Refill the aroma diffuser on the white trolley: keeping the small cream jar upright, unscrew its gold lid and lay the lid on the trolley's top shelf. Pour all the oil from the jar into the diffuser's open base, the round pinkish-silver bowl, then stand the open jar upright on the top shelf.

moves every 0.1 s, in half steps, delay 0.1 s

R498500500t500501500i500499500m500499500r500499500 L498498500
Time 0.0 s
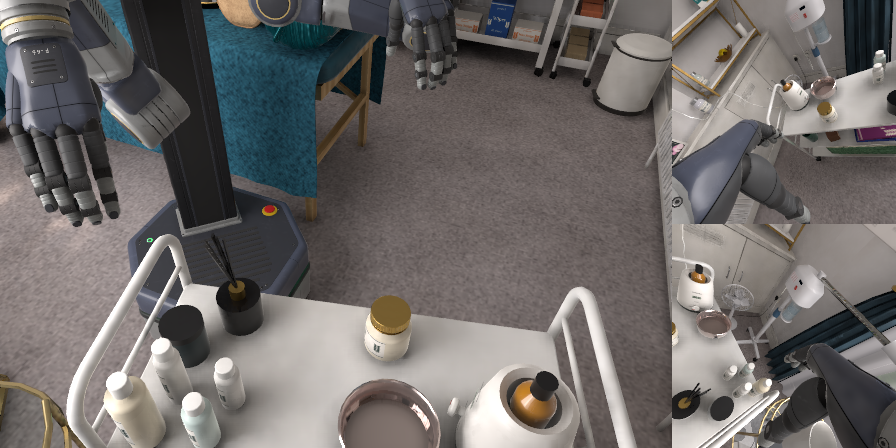C543 R439576357499600500538501408096t515488623i521606624m504606625r487607622l472604602e432592416 L531583435499600500463500593096t515512623i521394624m504394625r487393622l472396602e548592500

R503502503500502500500t500509501i500491501m500491500r500491500l500493504 L499504496497500503500e500504508
R512504507500504500500t500511501i500493501m500488500r500488500l500491505e512504515 L501516487494500508500e499512521
R529512517500510500500t500508501i500493501e528506536 L508536473490500517500e495528536
R548522525500518500500t500504500i500496500e542510560 L512556458483498529500e489550544
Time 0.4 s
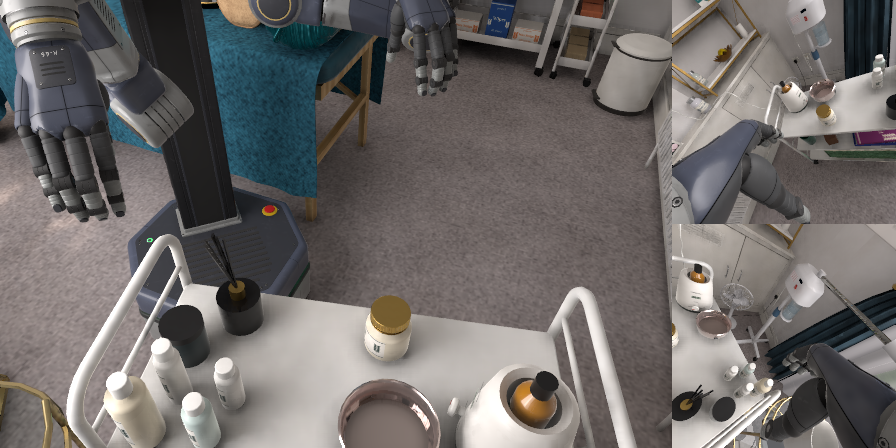C543 R442578359499600501534501406083t515498624i521598625m504595625r487596622l472596607e435593420 L531587432492600495463501593096t515512623i521394624m504394625r487393622l472396602e548595505

R562530532500524500500t500506501i500496500m500499500e548512576 L516570449478496536500
R569532538500530500500t500516501i500492501m500497500e549508587 L516578442475494539500
R572532540498532500500t500499500i500499500m500499500e537510581 L515582438475492541500e453606502
R572532541498534500500t500496499i500501500 L513582439475492541500
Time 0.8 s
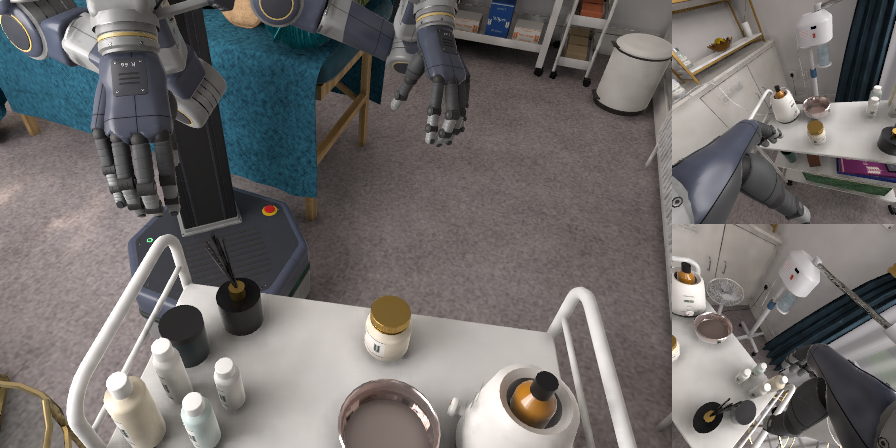C543 R458585367499600501513501401069t515508625i521591626m504593625r487595622l472595607e445595438 L535604418463590478458505591096t515512623i521394624m504394625r487393622l472396602e540615508

R571534544500536500500m500501500 L512584441477488539500
R571536544500538500500 L510588440477486541500
R569534544500540500500 L511588439477486541500
R568532547500540498500t500499500 L512588441477484539500e435564490
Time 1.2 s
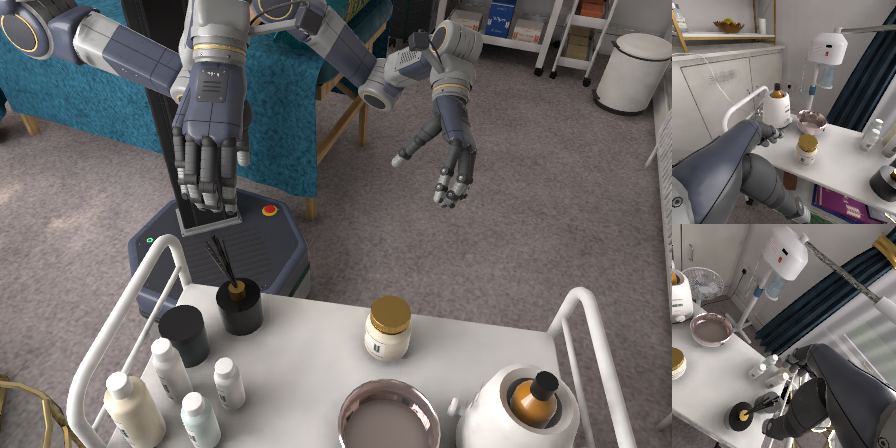C543 R472592375499600500488500401078t515500624i521594626m504593625r487595622l472595607e446598446 L536620406443572461449506586096t515512623i521394624m504394625r487393622l472396602e530630507

R568532547500542498500 L508590442477482539500
R566532549500546500500 L509590444477480539500
R561530546501544498500 L507588447477478539500
R554526542501540498500 L504586450478480536500
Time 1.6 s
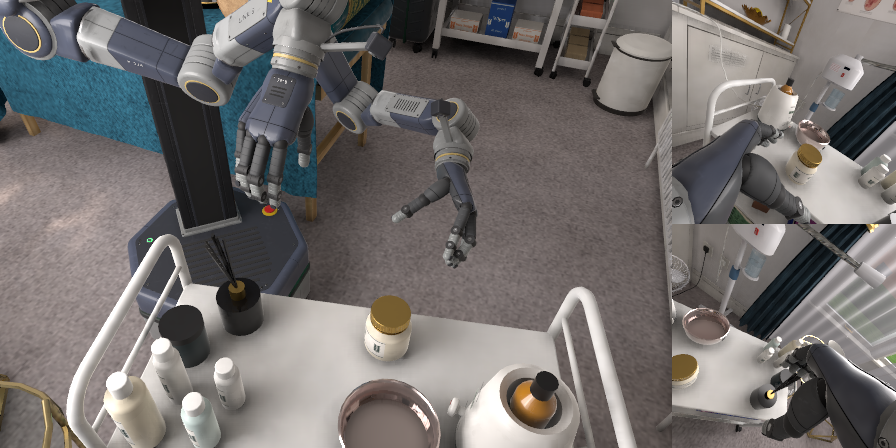C543 R487600386499600500456500410079t515499624i521594626m504594625r487595622l472595607e449594451 L539639392431545442437503578096t515512623i521394624m504394625r487393622l472396602e516642503

R540520535500532498500 L502570460482482527500
R524514523500522498500 L502546475488486518500
R511508512501512498500 L499524488494492510500
hold
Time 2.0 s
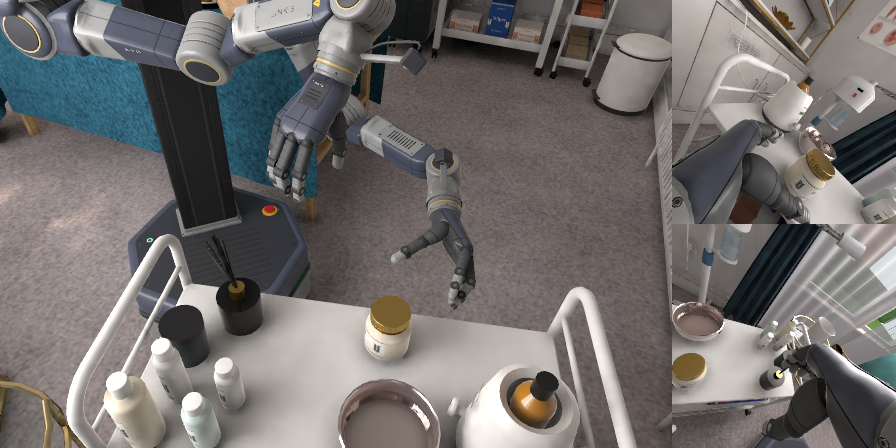C543 R496604393500600500437500422079t515499624i521594626m504594625r487595622l472595607e450583449 L540652384432524430428499570096t515512623i521394624m504394625r487393622l472396602e507647498

R496498501500500500500 L498500500
hold
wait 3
R495498503 L496494501498500500500
hold
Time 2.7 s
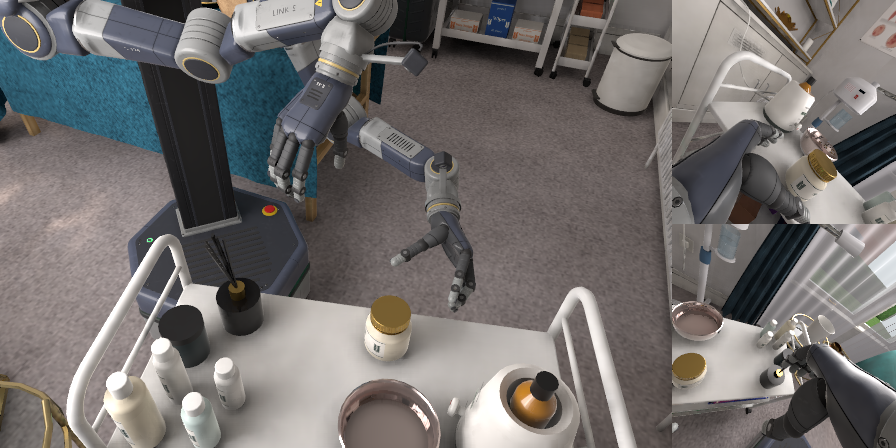C543 R496604393500600501437500423079t515499624i521594626m504594625r487595622l472595607e450583449 L540652384432524430428499569096t515512623i521394624m504394625r487393622l472396602e507647498

L496496501500500500500
hold
hold
L491506490
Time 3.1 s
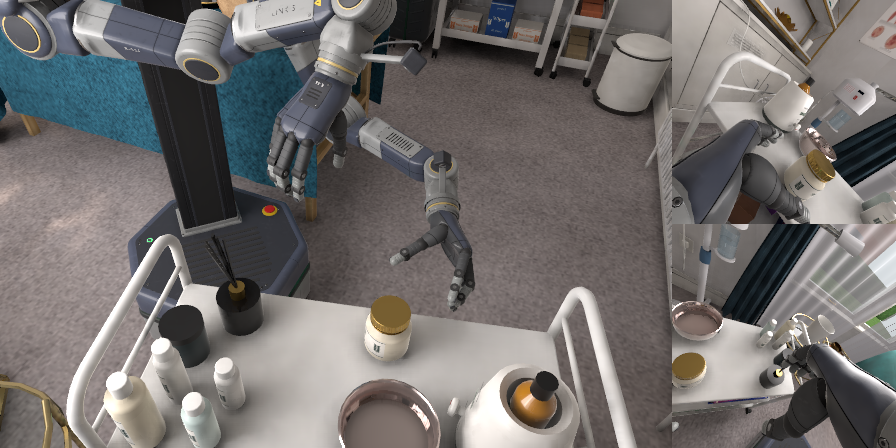C543 R496604393500600500437500422079t515499624i521594626m504594625r487595622l472595607e450583450 L539652384432523430428499569096t515512623i521394624m504394625r487393622l472396602e506647498

L481512474e506496490
L468518456
L462522448
L459516451
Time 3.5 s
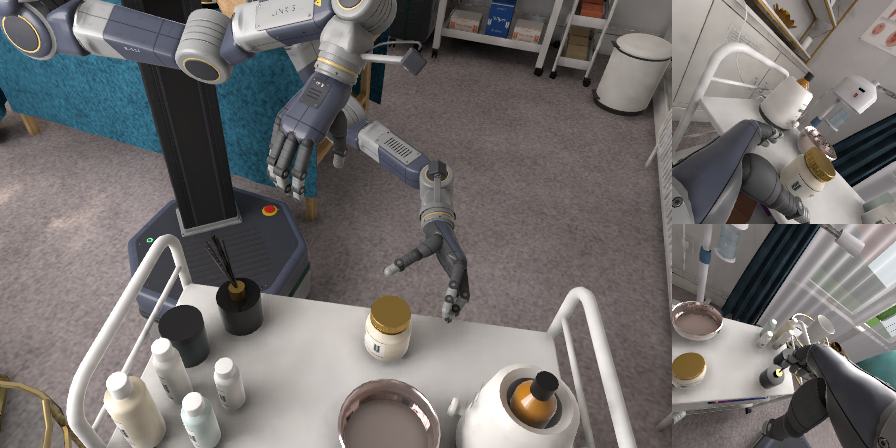C543 R496604393500600500437500422079t515499624i521594626m504594625r487595622l472595607e450583450 L535656376432523430428499570096t515512623i521394624m504394625r487393622l472396602e507646494

L460508456
L462504462
L464502466
L473502474
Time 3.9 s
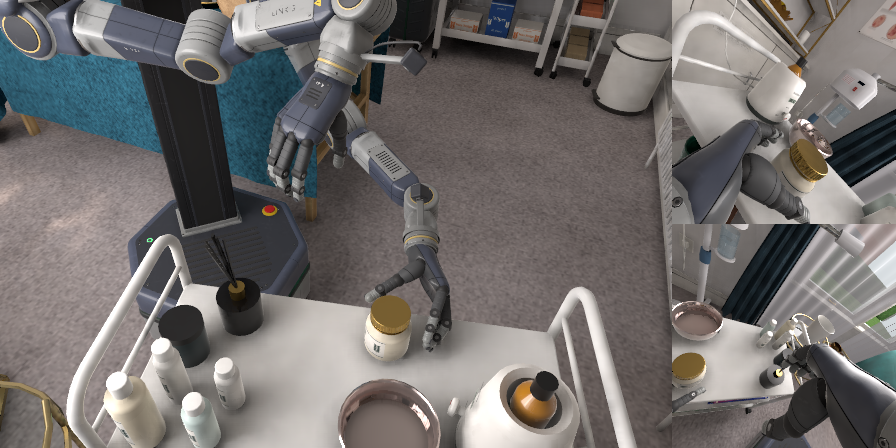C543 R496604393500600500437500422079t515499624i521594626m504594625r487595622l472595607e450583450 L526658367432523430428499569096t515512623i521394624m504394625r487393622l472396602e506646489

L482500484
L488498493
hold
hold
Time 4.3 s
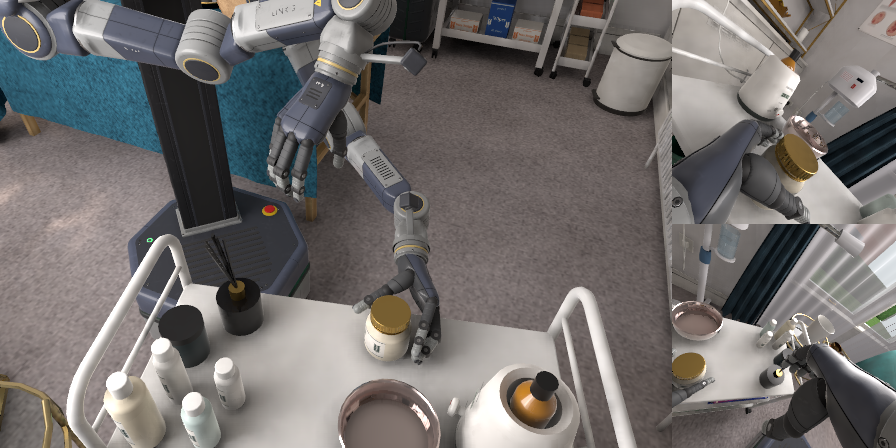C543 R496604393500600501437500422079t515499624i521594626m504594625r487595622l472595607e450583450 L523658363432523430428499569096t515512623i521394624m504394625r487393622l472396602e506646488

hold
Lt500496501i500505501m500505500r500505500l500503502
hold
Li500506501m500505500r500505500l500503502
Lt500493500i500506500m500505500r500505500l500504502
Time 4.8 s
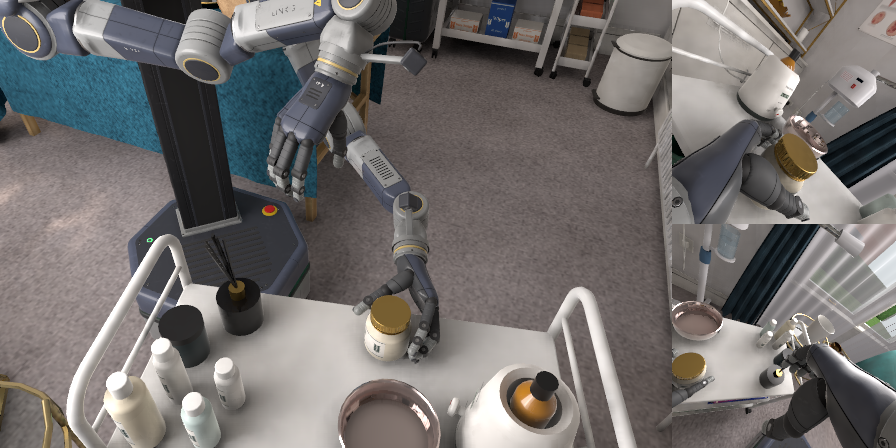C543 R496604393500600501437500422079t515499624i521594626m504594625r487595622l472595607e450583450 L523658363432523430428499569094t515508624i521400625m504399625r488398622l472399604e506646488

Lt500494500m500505500r500505500
Lt500494500i500504500m500505500r500505500l500503501
Lt500495500i500505500m500505500r500505500l500501501
Lt500494500i500505500m500505500r500505500
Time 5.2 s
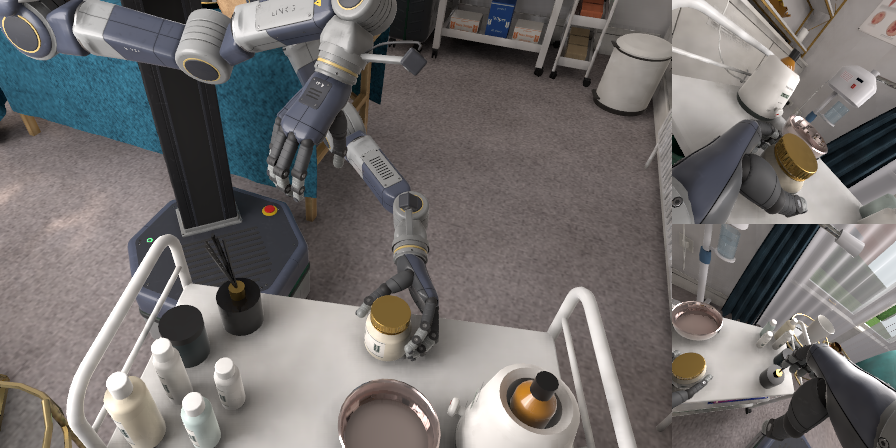C543 R496604393500600501437500422079t515499624i521594626m504594625r487595622l472595607e450583450 L523658363432523430428499569082t515502624i521405625m504404625r488404622l472402606e506646488

Lt500494500i500505500m500505500r500505500l501505503
Lt500494500i500505500m500505500r500505500l500501500
Lt500494500i500505500m500505500r500505500l500503501
Lt500499500i500505500m500505500r500505500l500506502
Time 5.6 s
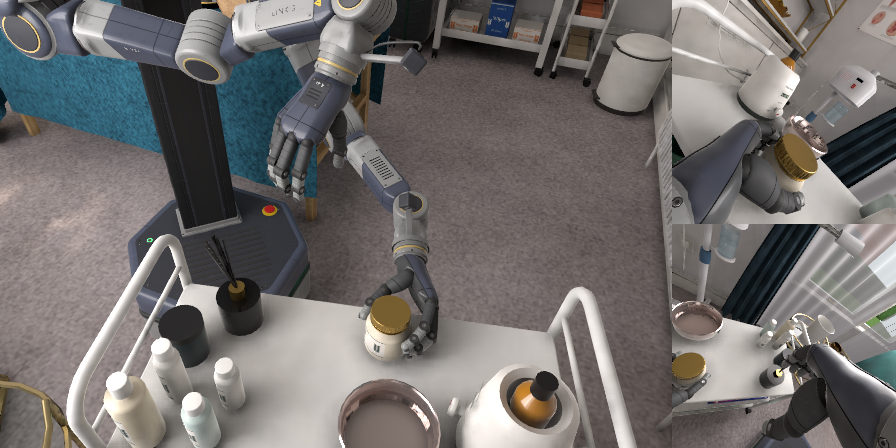C543 R496604393500600501437500422079t515499624i521594626m504594625r487595622l472595607e450583450 L523658363432523430428499569069t515495624i521412625m504410625r488410622l473407608e506646488

Li500505500m500505500r500505500l500506501
Li500505500m500505500r500501500l500504500
Li500499500m500505500r500499500
Lt500497500i500501500m499500500r500501500l499501499
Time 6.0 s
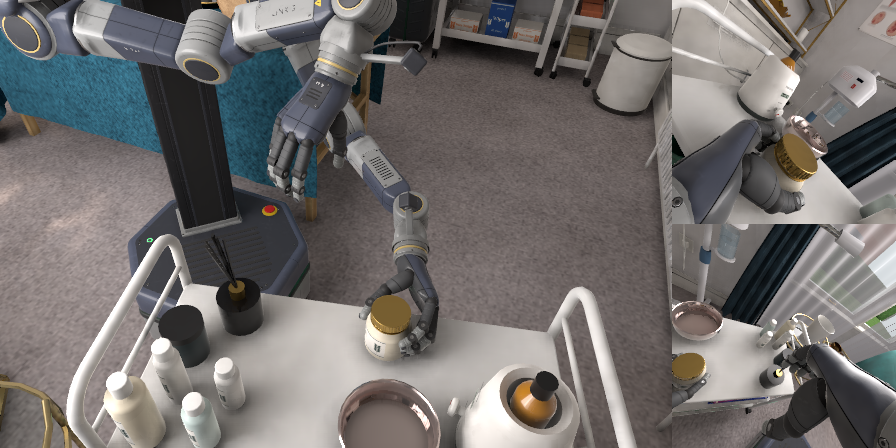C543 R496604393500600501437500422079t515499624i521594626m504594625r487595622l472595607e450583450 L523658363432523430428499569065t515496624i521417625m504415625r488414622l474416611e506646488

Lt501474498i500511499m500504499r500503500l499494498
Lt503453490i499524496m500511498r500506500l499494499
Lt505440480i499531493m501517497r500508499l499496499
Lt504443480m501517496r500509499
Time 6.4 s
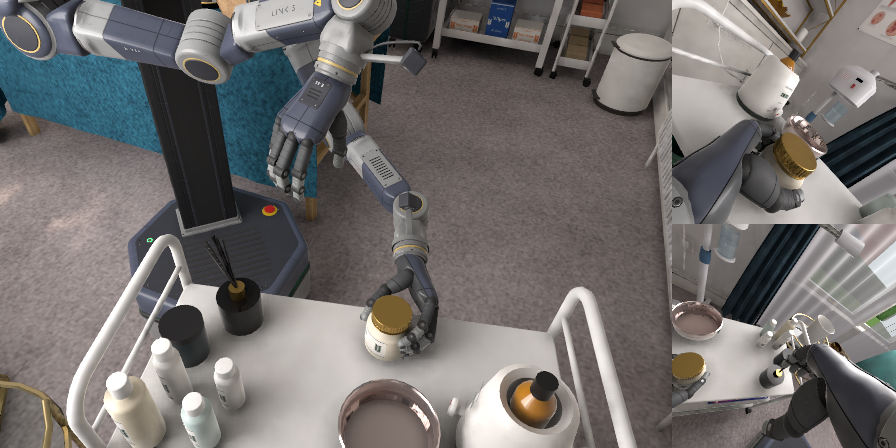C543 R495604393500600500437500422079t515499624i521594626m504594625r487595622l472595607e450583450 L523658363432523430428499569059t516491624i521418625m504415625r487414622l473412610e506646488

Lt504442478i499534491m501521495l500501500
Lr501510500
Ll500501500
Ll500501500
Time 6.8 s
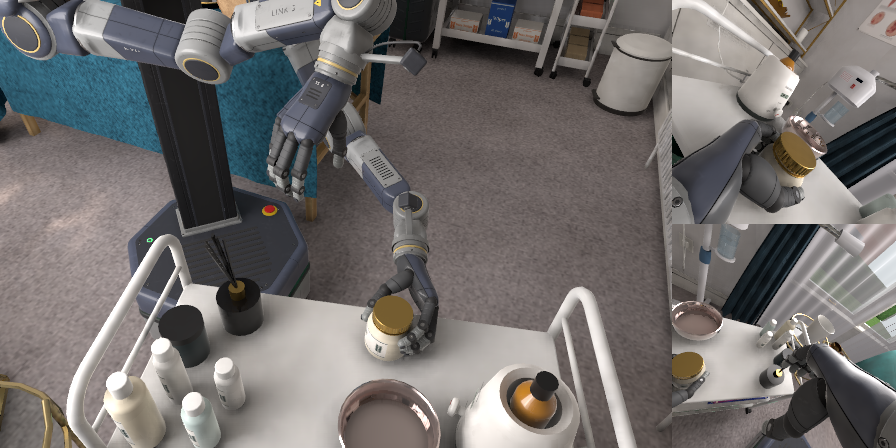C543 R495604393500600501437500422079t515499624i521594626m504594625r487595622l472595607e450583450 L523658363432523430428499569058t517490625i521418625m504415625r487414622l473414610e506646488

hold
L498496500
L498490500
L498478500t502443478l500501500
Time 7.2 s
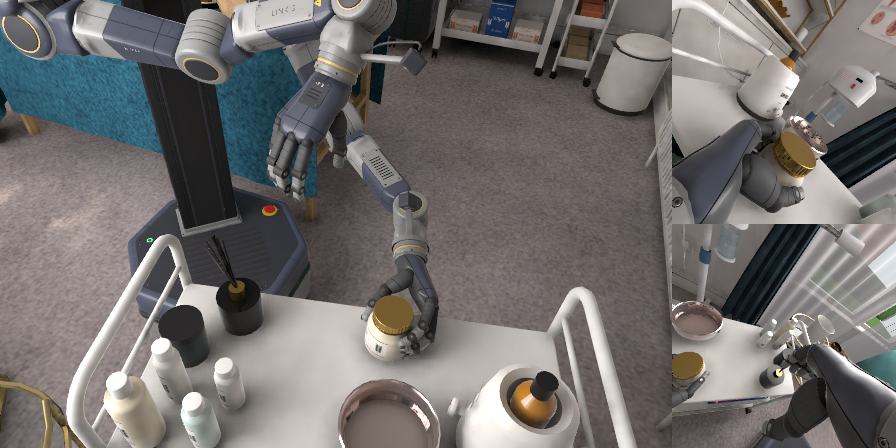C543 R496604393500600501437500422079t515499624i521594626m504594625r487595622l472595607e450583450 L523658363432523430428499569058t517490625i521418625m504415625r487414622l473415610e506646488

L500460500e518492506
L494450508500494500500
L481446521502482500500
L469452531500474500500
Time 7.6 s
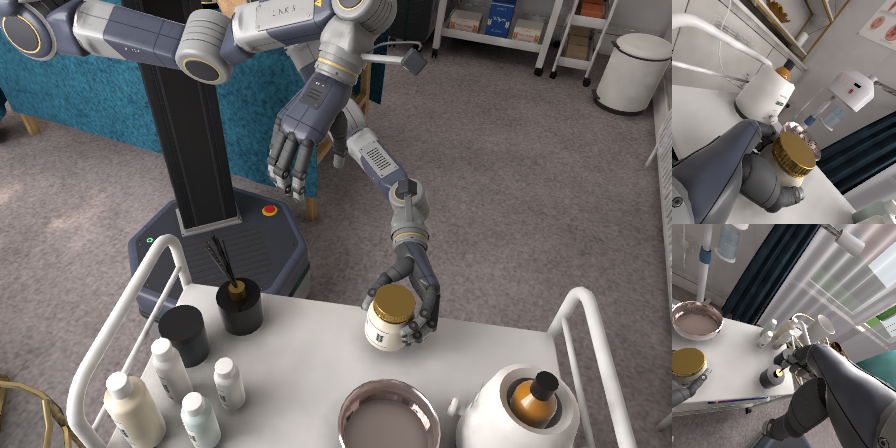C543 R496604393500600501437500422079t515499624i521594626m504594625r487595622l472595607e450583450 L522649365437524426424499564058t517490625i521418625m503415625r487414622l473415610e507646493

R496498501 L465462534498472500500
L465472532498472500500t501443478r502510499l500501500
L467478531498472500500e404526514
L467482533500470502500
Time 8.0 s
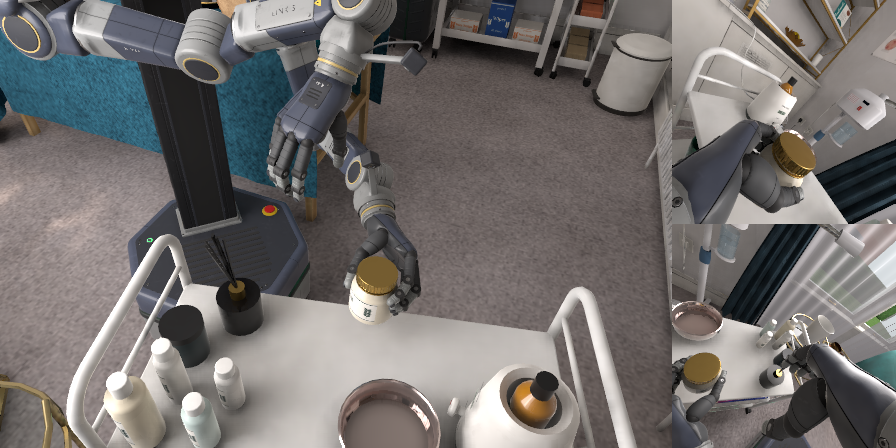C543 R496604393500600501437500423079t515499624i521594626m504594625r487595622l472595607e450583450 L516642371453523415413499549058t516490625i521418625m503415625r487414622l473416610e495652498

L466486536502468501500
L468484535500470500500
L467482533500470500500
L465480534500468500500
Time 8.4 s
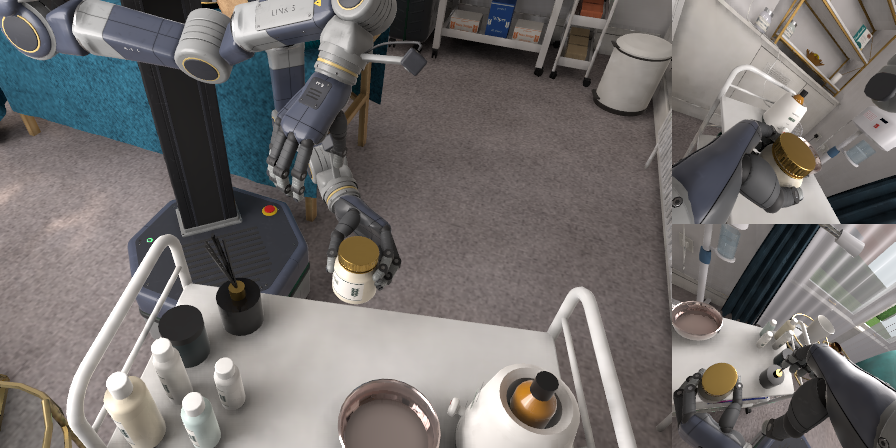C543 R496604393500600501437500422079t515499624i521594626m504594625r487595622l472595607e450583450 L510639378473523406404498527058t515490624i521418625m503415625r487414622l473416610e478655503

L463478534500468498500
L459478535500466498500
L458478537500464500500
L459478535500464500500
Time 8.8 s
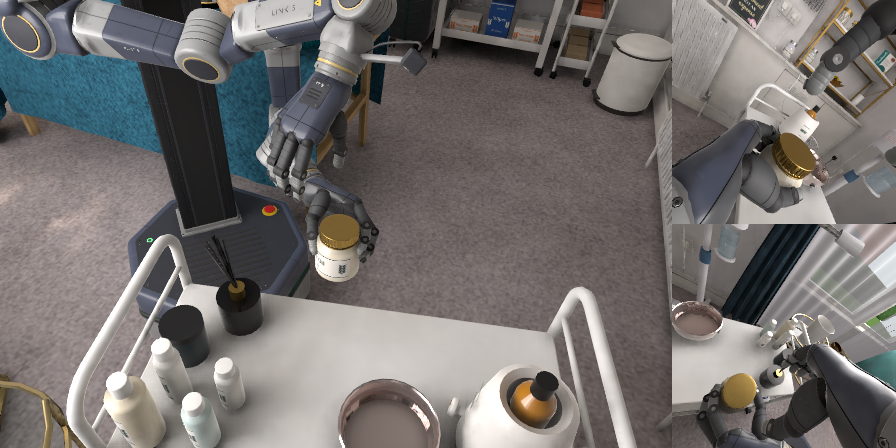C543 R496604393500600501437500422079t515499624i521594626m504594625r487595622l472595607e450583450 L503634386499523403400499501058t515490624i521418625m503415625r487414622l473416610e475655507

L463480532500466500500
L471484524500476500500
L481490515502486500500
L489496507502492500500
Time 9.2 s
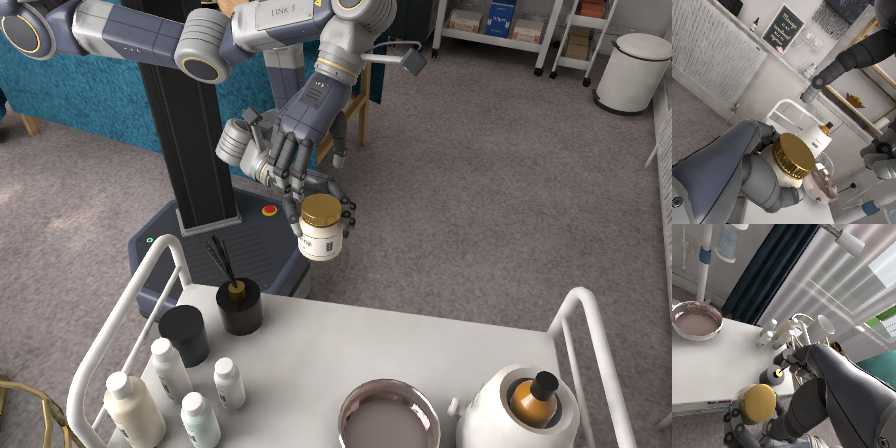C543 R495604393500600501437500422079t515499624i521594626m504594625r487595622l472595607e450583450 L496630393521523405402499478058t515490624i521418625m503415625r487414622l473416610e478654501

hold
hold
hold
hold
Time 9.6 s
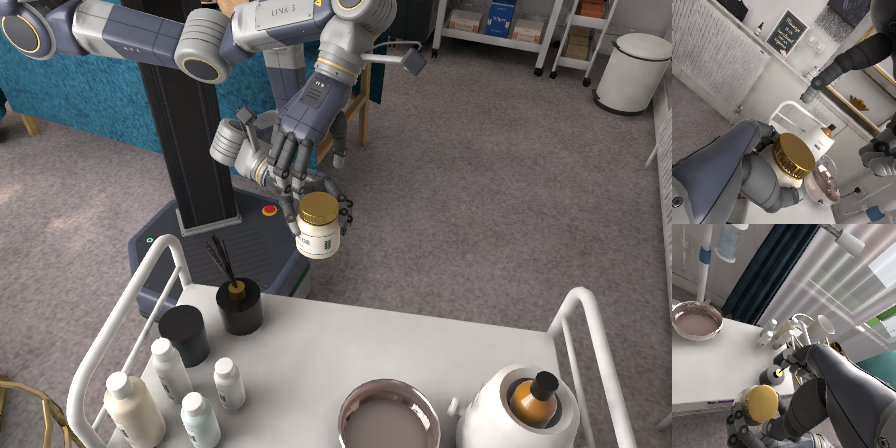C543 R496604393500600501437500422079t515499624i521594626m504594625r487595622l472595607e450583450 L496630393522523405403499477058t515490624i521418625m503415625r487414622l473416610e479654500

hold
hold
L499500502l499502500
hold
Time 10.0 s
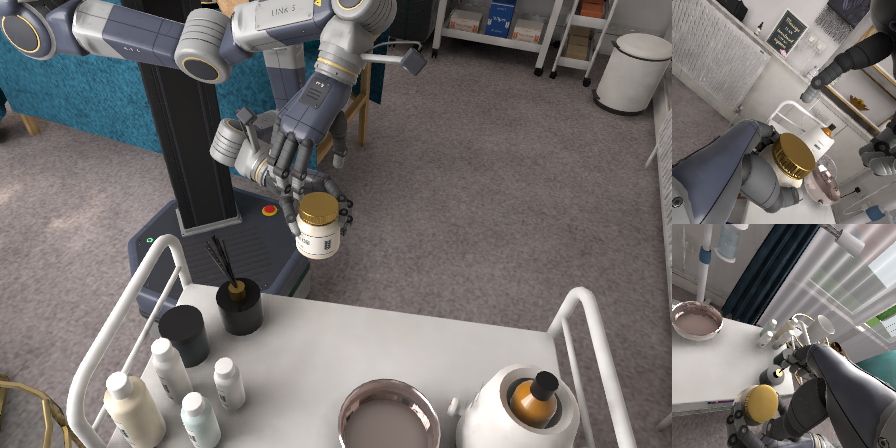C543 R496604393500600501437500422079t515499624i521594626m504594625r487595622l472595607e450583450 L496631393522523405403499477058t515490624i521418625m503415625r487414622l472416610e479654500

L498498500
hold
L498498500l500503500
R498512500 L500506500500500498500
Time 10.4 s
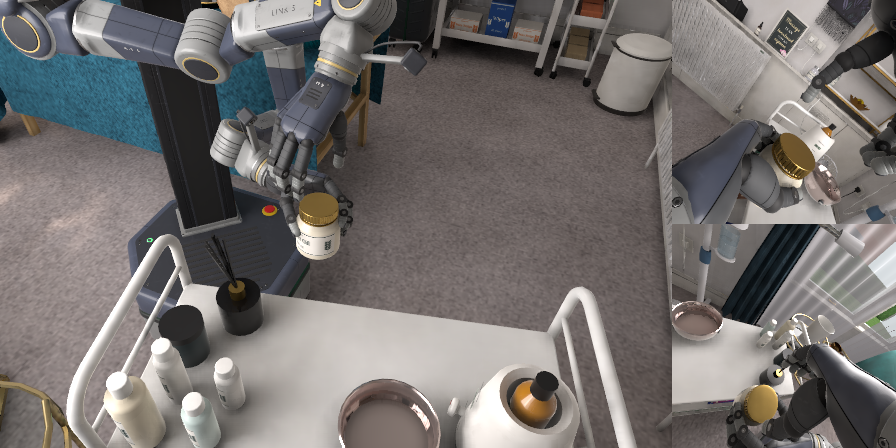C543 R496604393500600501437500422079t515499624i521594626m504594625r487595622l472595607e450583450 L496631393522523405403499477058t515490624i521418625m503415625r487414622l472416609e479654500

R500530502 L501518498501502498500
R504554501 L506536492501504496500
R506572500 L510548491502504493500l500504500
R504578499 L506542492502504493500
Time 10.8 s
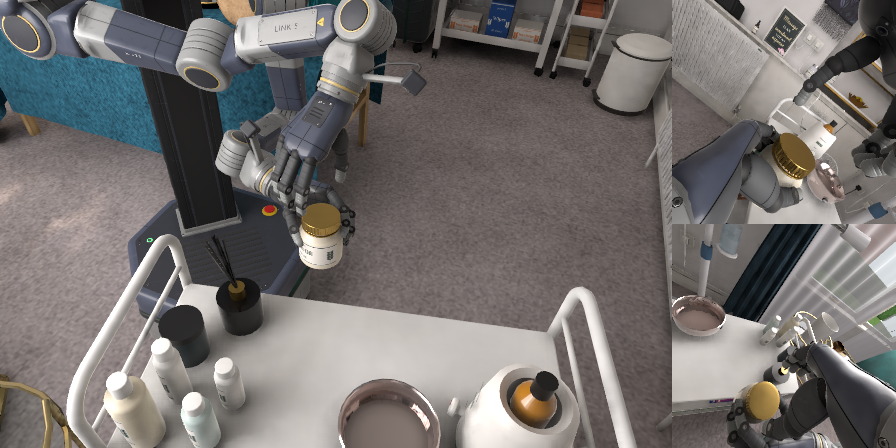C543 R497613393500600501437500422079t515499624i521594626m504594625r487595622l472595607e449587450 L497637392521524405402501479058t515490624i521418625m503415625r487414622l472417609e478655503

R504574499 L503526495
R502560500e497524505 L502512500l501505501
R500544502
R499528502
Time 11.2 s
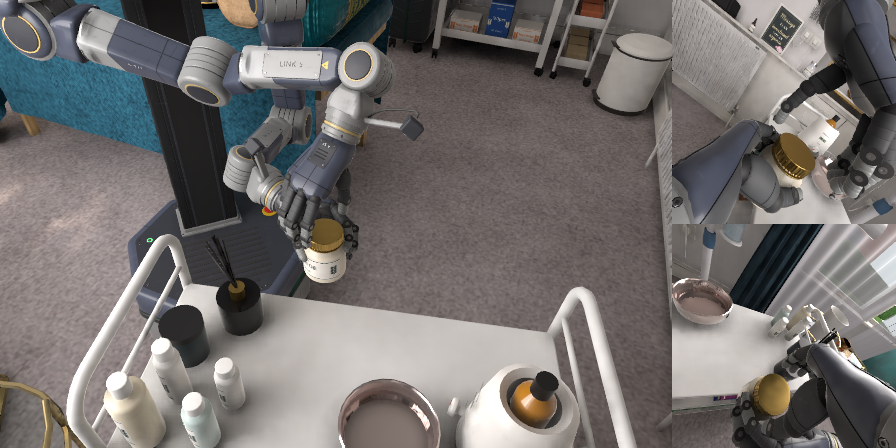C543 R498630392500600501437500423079t515499624i521594626m504594625r487595622l472595607e448596451 L499643391520524405402504480058t515490625i521419625m503416625r487414622l472417609e477655506

R498516500 Ll501503500
R498508500
hold
hold
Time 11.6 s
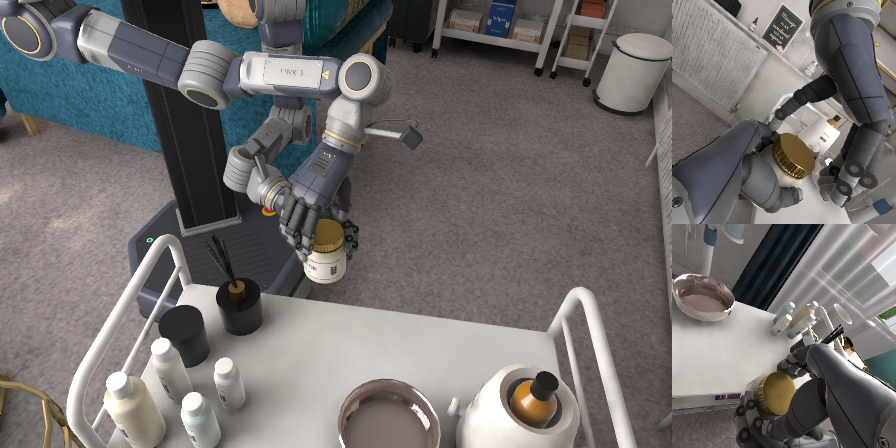C543 R498631392500600501437501423080t514499624i521594626m504594625r487595622l472595607e448596451 L499643391520524405402503480058t515490625i520419625m503416625r487414622l472417609e477655506

Rt501505501i500498500m500497500r500497500l501498501 Ll501504501
Rt501506500i500496500m500495500r500495500l501497501
Rm500495500r500495500l501496501
Rt501505500i500496500m500495500r500495500l500497501
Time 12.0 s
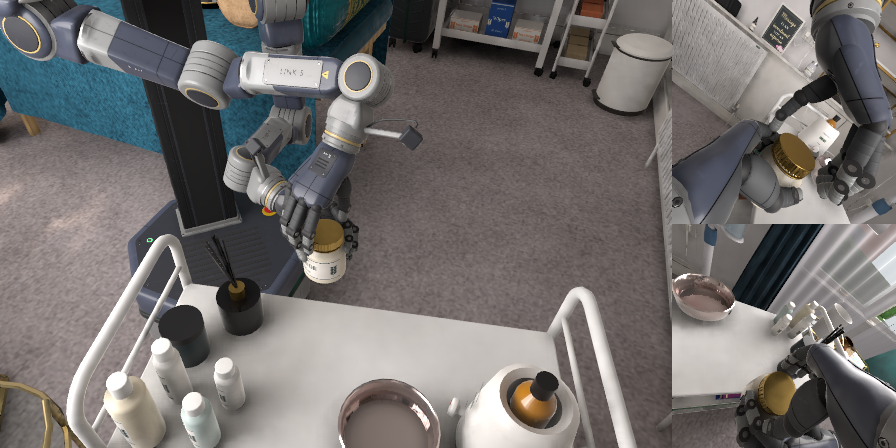C543 R498631392501600501437501422073t514502624i521590626m504589625r488590622l473592608e448596451 L498643390520523405402503480058t515490625i521419625m503416625r487414622l472417609e477655506

Rt501506500i500496500m500495500r500495500l500492501 L498496500l501503500
Rt500506501m500495500r500495500l500492501
Rt500506501i500496500m500495500r500495500
Rt500506500i500496500m500495500r500495500l500495500
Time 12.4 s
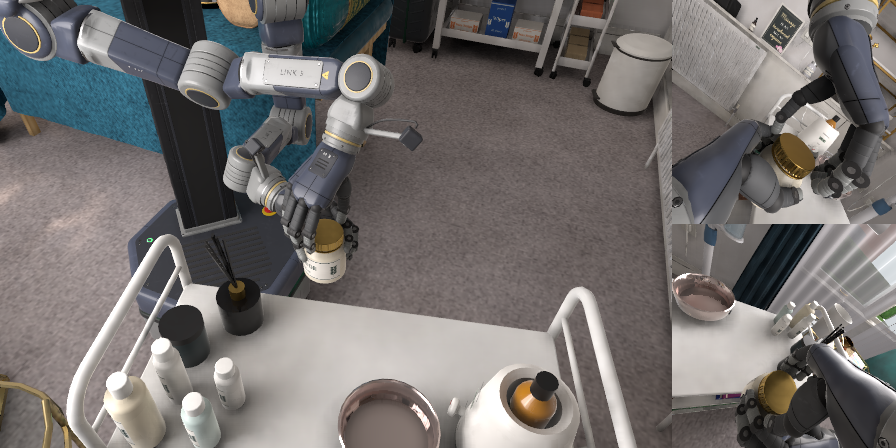C543 R498632392501600501437501423064t515507624i521587626m504584625r488585622l473584609e448597451 L498643390520523405402503480058t515490625i521419625m503416625r487414622l472417609e477655505

Ri500496500m500495500r500495500l500495500
Rt500497500i500496500m500495500r500495500
Rt500497500i500495500m500500499r500495500l500495500
Rm500501500r500495500l500495500
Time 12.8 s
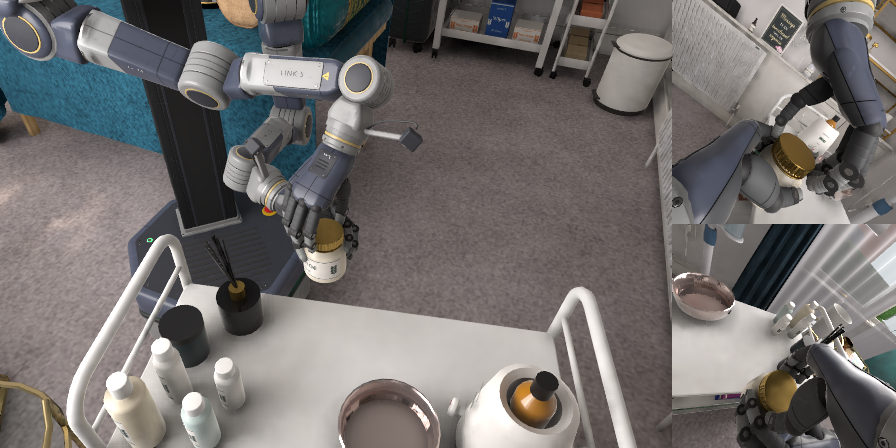C543 R498632392500600501437500422058t515509624i521582626m504580626r488579622l473579609e448597451 L499642390520524405402504480058t515490625i521419625m503416625r487414622l472417609e477655505

Rt500501500i500500499m500499500r500497500l500499500
Rt501521498i500491499m500493499
Rt503543489i499479496m500487497
Rt506557477i499468492m500482495l500501500
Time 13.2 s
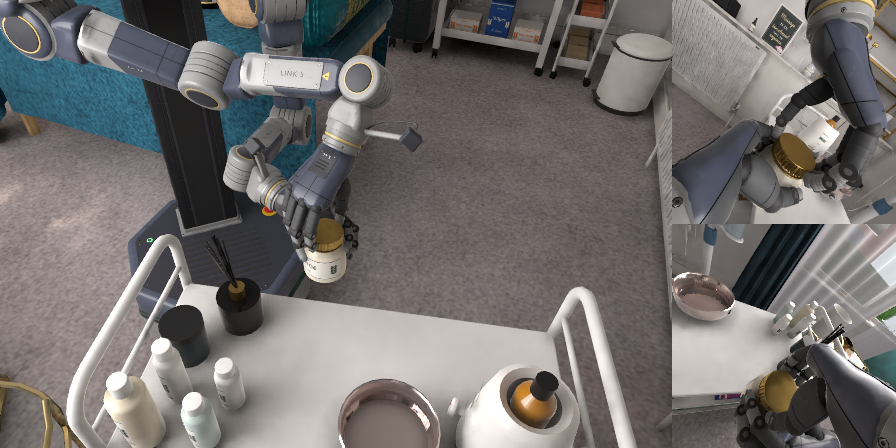C543 R498632392500600501437500422053t515512624i521581625m504580625r488575622l473577609e448597451 L498642390520524405402504480058t515490624i521419625m503416625r487414622l472417609e477655505

Rt506554478
Rt507555477i499464490m501478494r500496500l500497500
hold
R496498501500500500500r500497500
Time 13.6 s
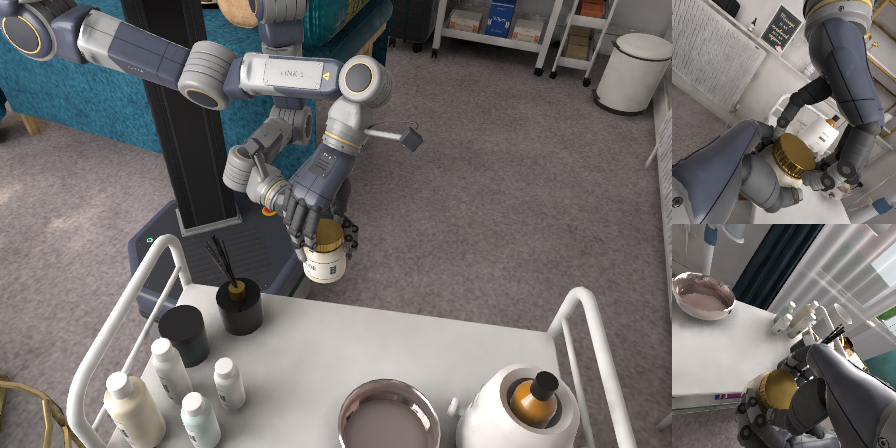C543 R498632392500600501437500422052t514514624i521581625m503581625r488573622l473575609e448597451 L498642390520524405402504481058t515490625i521419625m504416625r487414622l472417609e477655505

R496498501500494500500
R496498501500488500500
R496498501500484500500
R498498500500480500500
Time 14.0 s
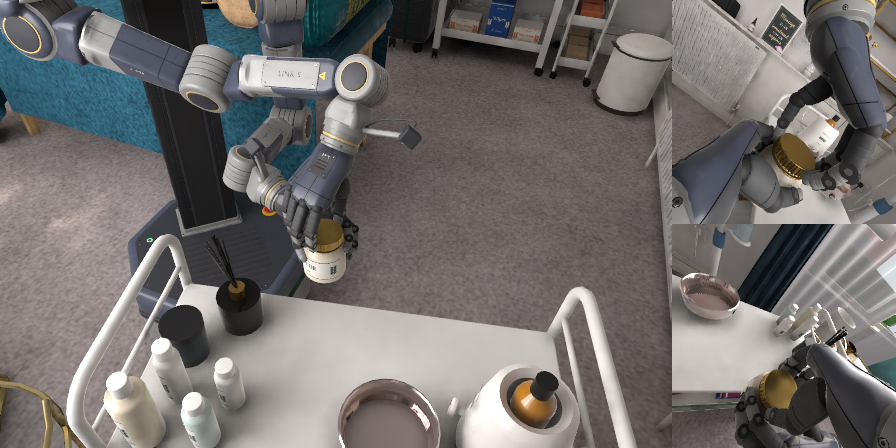C543 R498632392500600501442501418052t517514625i520581625m503580625r488572622l473574609e448599453 L498643390520524405402504480058t515490625i521419625m504416625r487414622l472417609e477655505

R498496500498478500500
R498496500498478500500t501555476
R498498500500476498500
R498498499500476498500t497555476
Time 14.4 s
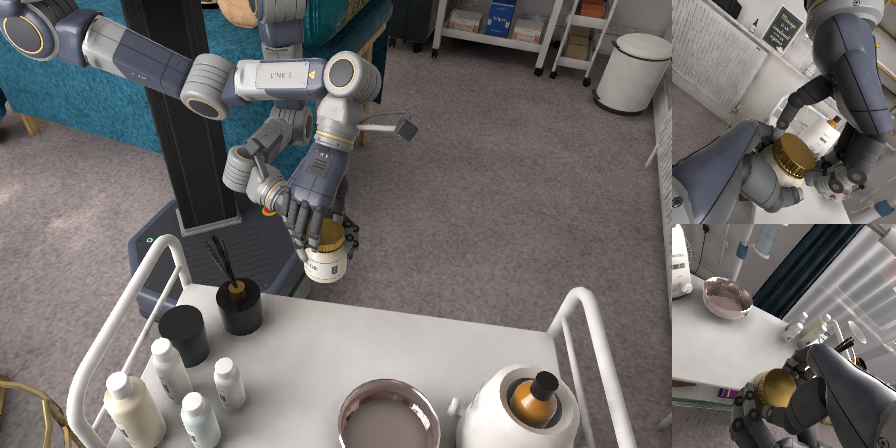C543 R498632393500600501458501409051t523514624i519582625m502578625r488572622l473574609e446606457 L499643390521524405402504479058t516490625i521419625m504416625r487415621l472417609e477655505

R500498498500476500500 Lt501443477m502520495l500504501
R500498500500474500500t493555476m503482495
R500496498498474500500
R500496498498474499500t491555476
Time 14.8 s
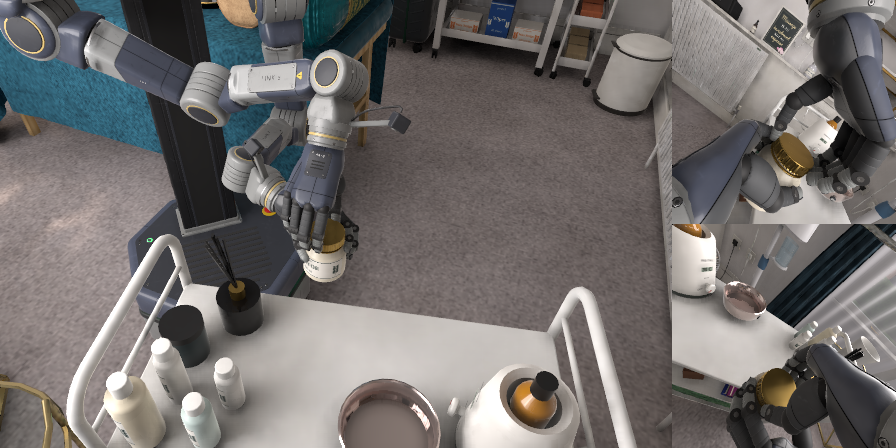C543 R498632393499600501473501404050t524514624i518581625m502577625r488572622l473574609e444611459 L499642390522524405402504478056t516489624i521419625m504417625r488416621l472418610e477655504

R500496498500474498500 Lm501520496r501510499l501502500
R499496496500474498500t490555476
R499494496498472499500t489555475i503463490e492514510
R501494498498470499500 Ll502503500
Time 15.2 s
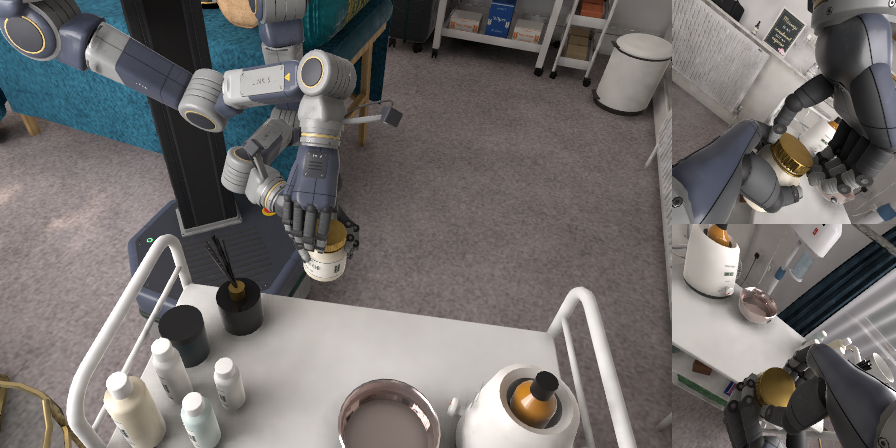C543 R498632393499600502487501401050t524514624i517581625m502576625r488572622l473574609e443614460 L499642390523524406403504478054t516488624i521420625m504417625r488416621l472417609e477655503

R499494494498470499500t492557475i502466490m503485495 Lt500449479i499527493r500511499l502506501
R498496490496470499500t494559475i500468491
R497494488496468499500 Lt500454481i500524494m500514496r500509499l501507501
R497492488496466499500i498471491m501487496 Li501523495m500511497r500510499
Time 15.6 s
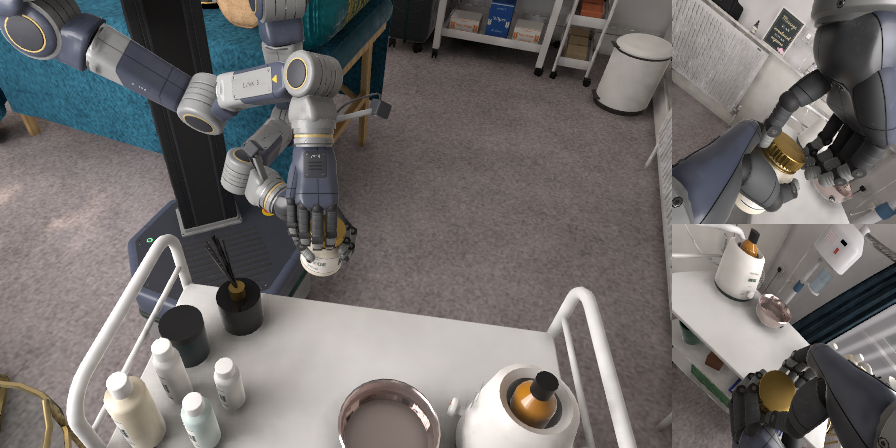C543 R498632394499600502507503400051t514510624i523577626m504574625r488572622l473574609e441617462 L499642389522524405403504478038t516479623i519428623m505425625r488421621l473417609e478654503

R497494488495476497500t508560476i497470491m500486496 Lt505455481i501521495r500507499l500503500
R499494488
R506494499497494497500t523544478i498467488m500484496r500495500l500495500 Li500522494m499507497r500507499l499504501
Rt507511496i500476491m500486497r500488500l500487500
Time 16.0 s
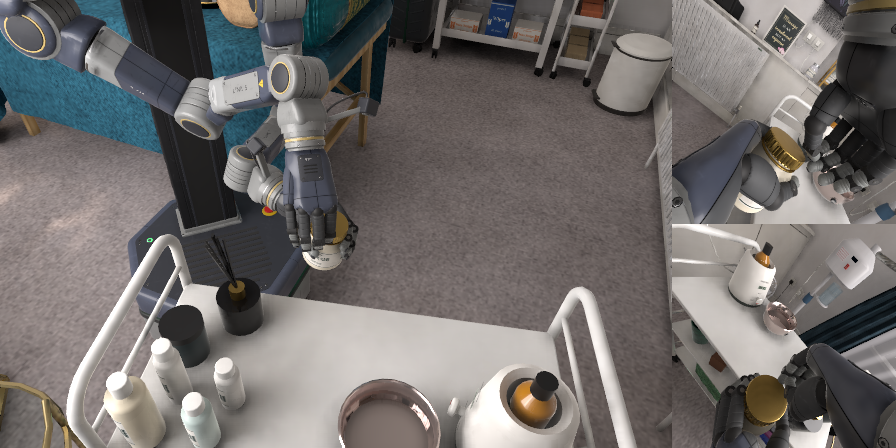C543 R497632391499600501519501402000t514560608i520561622m505562622r488572622l473574609e440619462 L499642391521524405402503479034t517477622i520429623m505427624r488424621l473416609e477654505

Rt504506499m500488497r500487500l500487500
Rt503502502m500493499 L492496494501504498500
Rt503504499i496481491 L495496495
Rt504504498
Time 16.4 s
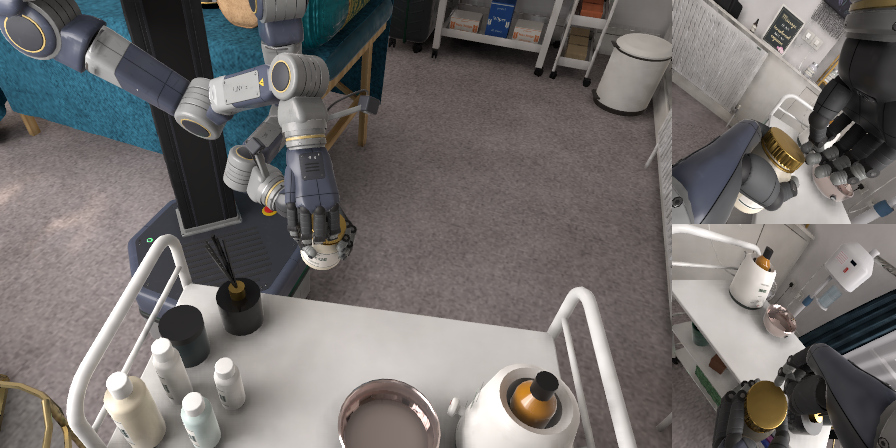C543 R497631391500600500520500402000t516565608i523556623m504552621r488558622l472560609e440619462 L499643391520523405402504480033t517477622i519429622m504428624r487425621l472416609e476654506

Rt504505497i497480490 Lt503458482i501521496l502504500
Rm501495497
hold
Li501522495l500506501
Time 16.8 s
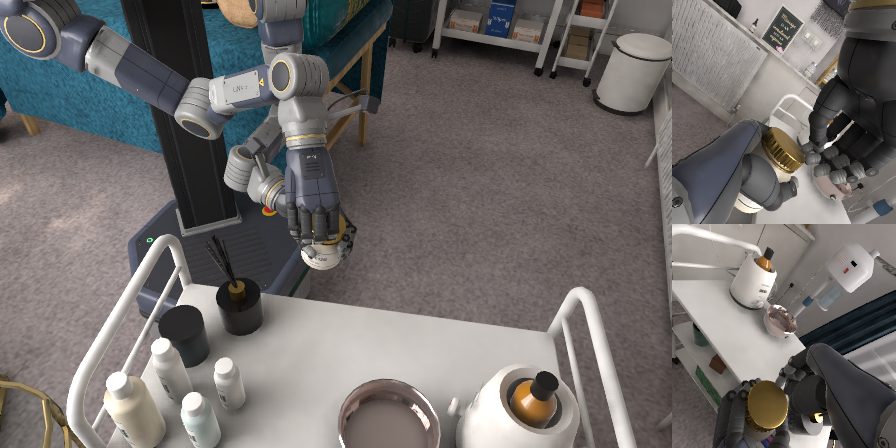C543 R498631391500600500520500402000t514565608i521556623m504553622r488558622l473560609e440619462 L499643391520523405402504480033t516477622i520429623m504428624r487425621l473416609e476654507

hold
hold
hold
hold
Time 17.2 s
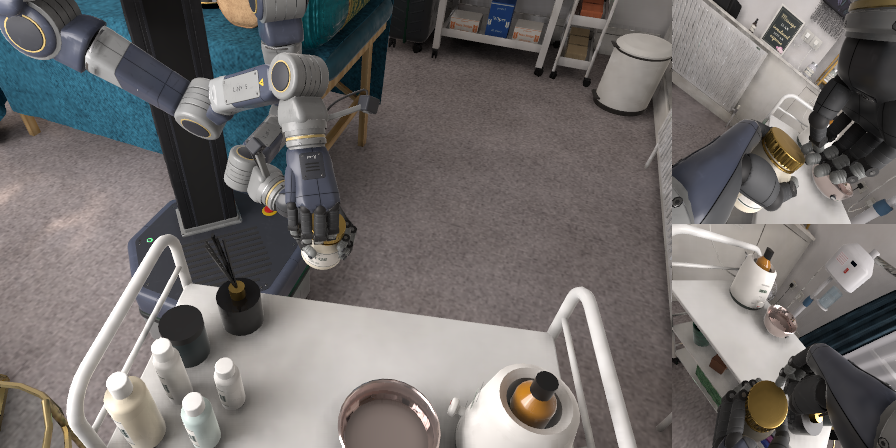C543 R498631391500600500520500402000t514565608i521556623m504553622r488558622l473560609e440619462 L499643391520523405402504480033t516477622i520429623m504428623r487425621l473416609e476654507

hold
hold
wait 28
Lm501506498r501506499
hold
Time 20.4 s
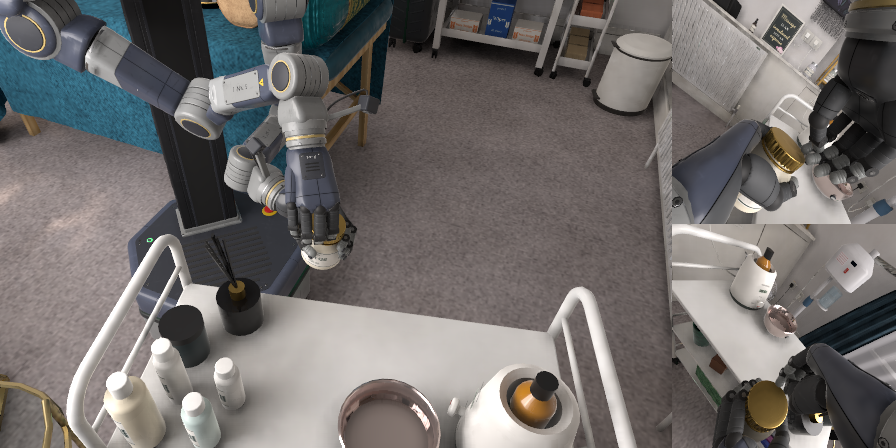C543 R497631391500600500520500402000t514565608i521556623m504553622r488558622l473560609e440619462 L499643391520523405402504480033t516477622i520429623m504428623r487425621l473416609e476654507

hold
hold
hold
Li499522494r501507499
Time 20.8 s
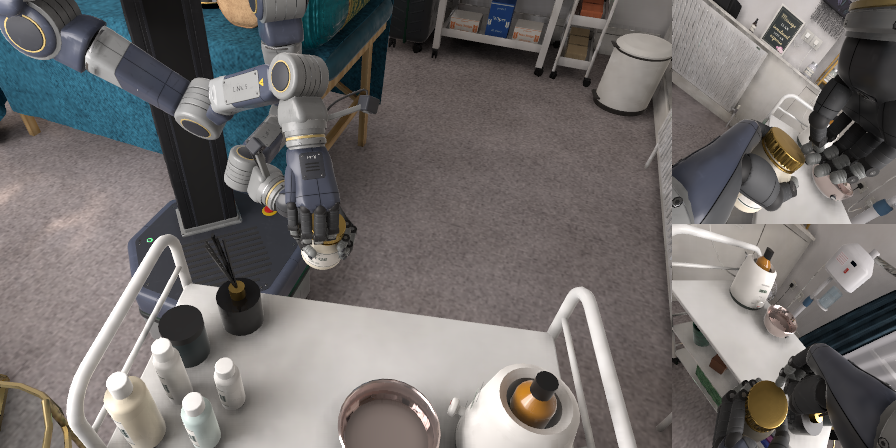C543 R497631391500600500520500402000t514565608i521556623m504553622r488558622l473560609e440619462 L499643391520523405402504480033t516477622i520429623m505428624r488425621l473416609e476654507

hold
hold
Li501521495r501505499
hold
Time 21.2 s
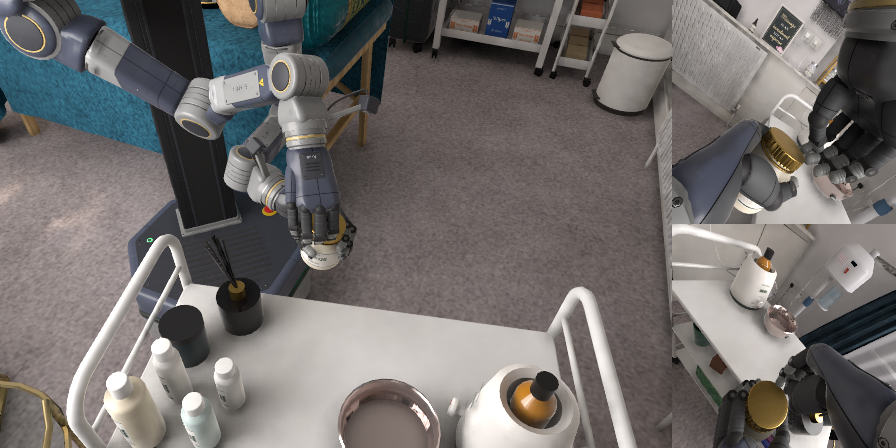C543 R498631391500600500520500402000t514565608i521556623m504553622r488558622l473560609e440619462 L499643391520523405402504480033t516477622i518430622m505428624r488425621l472417609e476654506

hold
hold
hold
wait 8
Lt503458483r500505499l502505501
